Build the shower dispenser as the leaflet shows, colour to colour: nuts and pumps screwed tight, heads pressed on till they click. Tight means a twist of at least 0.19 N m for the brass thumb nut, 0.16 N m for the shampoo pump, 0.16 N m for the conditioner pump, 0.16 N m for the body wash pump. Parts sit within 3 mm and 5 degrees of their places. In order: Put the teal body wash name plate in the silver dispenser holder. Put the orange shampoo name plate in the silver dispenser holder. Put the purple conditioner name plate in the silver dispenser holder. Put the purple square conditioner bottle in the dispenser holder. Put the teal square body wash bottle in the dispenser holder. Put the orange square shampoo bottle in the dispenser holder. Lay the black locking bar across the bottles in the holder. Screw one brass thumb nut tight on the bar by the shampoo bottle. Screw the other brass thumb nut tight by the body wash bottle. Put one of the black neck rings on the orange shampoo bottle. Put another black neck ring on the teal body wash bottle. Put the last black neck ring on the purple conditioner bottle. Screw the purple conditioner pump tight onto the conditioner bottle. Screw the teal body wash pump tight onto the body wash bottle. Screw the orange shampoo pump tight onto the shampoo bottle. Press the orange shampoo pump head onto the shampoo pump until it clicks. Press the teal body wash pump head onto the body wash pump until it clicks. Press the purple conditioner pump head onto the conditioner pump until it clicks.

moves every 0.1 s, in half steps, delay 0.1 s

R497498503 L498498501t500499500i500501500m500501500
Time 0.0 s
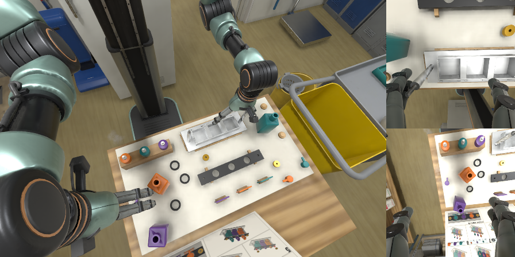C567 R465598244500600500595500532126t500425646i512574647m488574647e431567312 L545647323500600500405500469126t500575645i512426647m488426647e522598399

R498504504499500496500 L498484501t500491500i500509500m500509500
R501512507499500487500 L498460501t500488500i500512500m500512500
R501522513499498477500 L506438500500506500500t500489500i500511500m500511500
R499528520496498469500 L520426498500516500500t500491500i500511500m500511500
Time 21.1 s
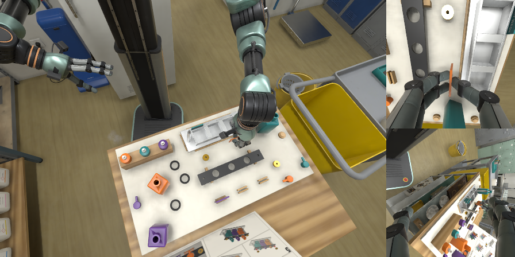C567 R426625343575565506565424502126t500425646i512574647m488574647e371584418 L546648305509600503462500592000t500508644i512492646m488493646e545589380

L481492597505500496500
L481492597505500496500
L485500574
L491516545502500499500
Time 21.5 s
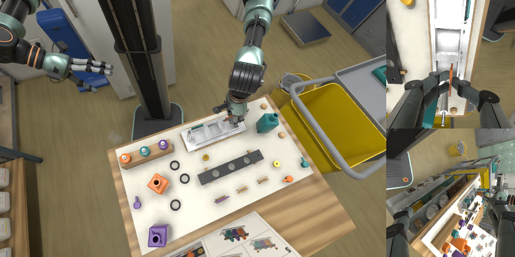C567 R426625343575565506565424502126t500425646i512574647m488574647e371584418 L543646326511599505462500592000t500508644i512492646m488493646e554579398

L496520517
L497512505
hold
hold
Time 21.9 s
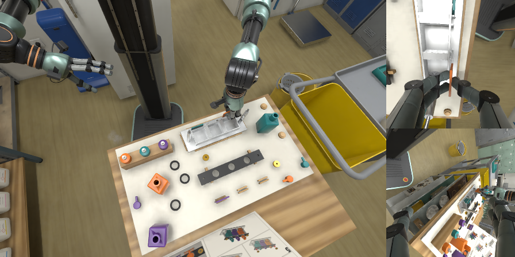C567 R426625343575565506565424502126t500425646i512574647m488574647e371584418 L542649330512599505462499592000t500508644i512492646m488493646e553577402

hold
L498504501495500497500
L498508501488500495500
L498508501489502496500
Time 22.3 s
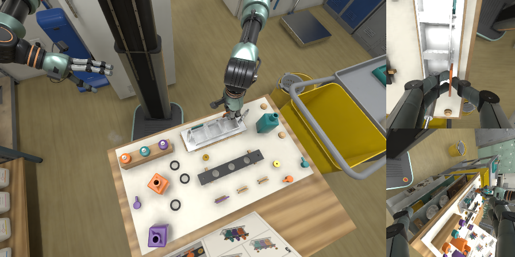C567 R426625343575565506565424502126t500425646i512574647m488574647e371584418 L542651330513599501462504592000t500508644i512492646m488493646e552577405

L499504498495502497500
L500506497
L500508497
L499508498
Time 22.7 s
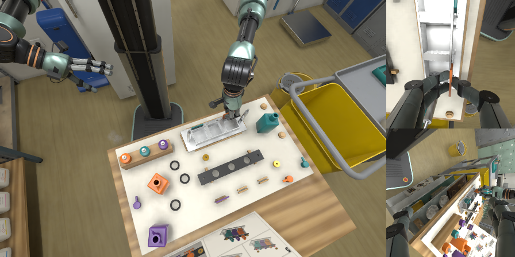C567 R426625343575565506565424502126t500425646i512574647m488574647e371584418 L542652329515599499462507592000t500508644i512492646m488493646e551578406

L497506497
L496504498
L494502500498500501500
L498502501495500507500
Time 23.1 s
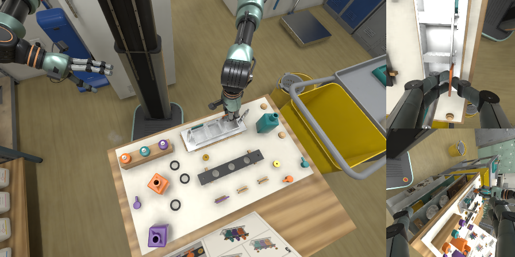C567 R426625343575565506565424502126t500425646i512574647m488574647e371584418 L541653329514599498462507592000t500508644i512492646m488492646e549579406

L504502502495500512500
L507502502495500515500
L505502503493500514500
L503506503
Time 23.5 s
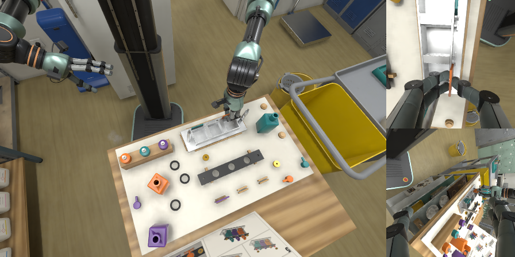C567 R426625343575565506565424502126t500425646i512574647m488574647e371584418 L542654329506600495462507592000t500508644i512492646m488492646e556573405

L501510504498500504500
L497512503
L498514501
hold
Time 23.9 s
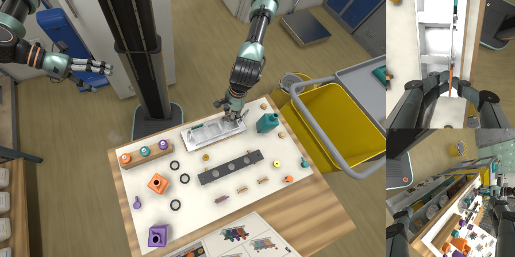C567 R426625343575565506565424502126t500425646i512574647m488574647e371584418 L543657330503600494462507592000t500508644i512492646m488492646e558571406

L498502501
hold
hold
Lt500490495i500509496m500508496
